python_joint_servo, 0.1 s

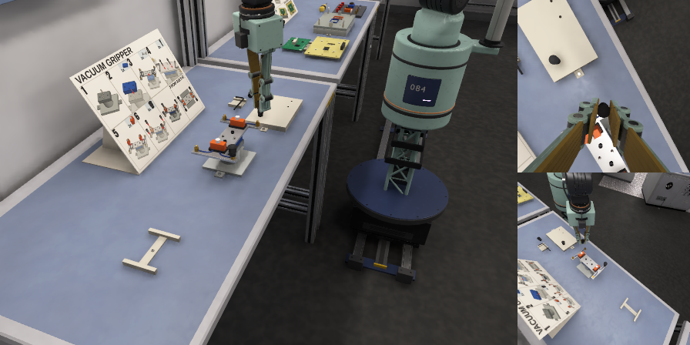R joints 31 44 86 2 52 4, 777 -431 150, -2 5 -100, 59 80 3, 20. Torso joints 155. Base. Camera 1777 -49 682, -75 -29 -59, -36 93 0
arm.servo_j([0.536, 0.775, 1.493, 0.038, 0.916, 0.075])
arm.gripper.move(0.020)
torso.move(0.155)
base.move(0.000, 0.000, 0.000)

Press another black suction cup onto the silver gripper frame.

arm.servo_j([0.533, 0.803, 1.449, 0.058, 0.915, 0.041])
arm.gripper.move(0.000)
